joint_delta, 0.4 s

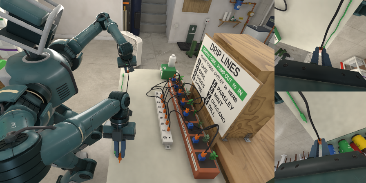R joints 127 48 -124 119 -85 97 -21, 399 -295 894, 4 -44 -90, 99 -11 10, 11. L joints 127 42 -120 116 -80 99 -19, 404 263 914, 4 44 -90, -99 -11 -9, 11. Torso joints 251. Base. Camera 429 -582 1435, 4 77 -64, 100 -1 6

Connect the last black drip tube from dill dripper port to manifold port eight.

R566523559417580498497489 L541471563353573492485489 T498 B500500500
